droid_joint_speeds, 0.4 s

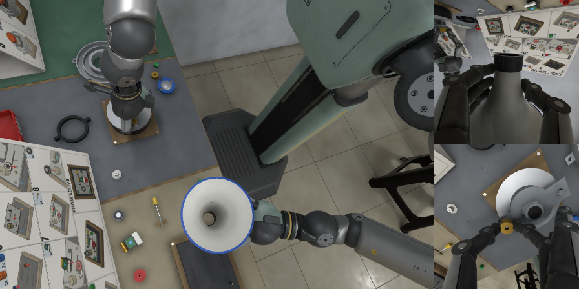R joints 108 4 -129 93 -52 16 -62, 520 -22 88, 0 -1 -100, -50 -87 0, 17, tips 0 -18 145, 23 83 144, 0 17 146, -23 78 145. L joints 23 89 -96 133 55 4 -44, 427 281 174, 89 -44 -12, 45 89 3, 38, tips 0 29 145, 23 -25 146, 0 -26 146, -23 -33 146. Torso joints 751. Base. Camera 550 296 766, -30 -26 -92, -92 35 20

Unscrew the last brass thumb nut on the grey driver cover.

[0.00, 0.00, 0.00, 0.00, 0.00, 0.00, 0.00, 0.79, 0.000, -0.023, 0.001, 0.000, 0.006, -0.006, 0.000, 0.020, 0.001, 0.000, 0.010, -0.004, 0.00, 0.00, 0.00, 0.00, 0.00, 0.00, 0.00, 0.82, 0.000, 0.000, 0.000, 0.000, 0.000, 0.000, 0.000, 0.000, 0.000, 0.000, 0.000, 0.000, 0.000, 0.000, 0.000, 0.000]
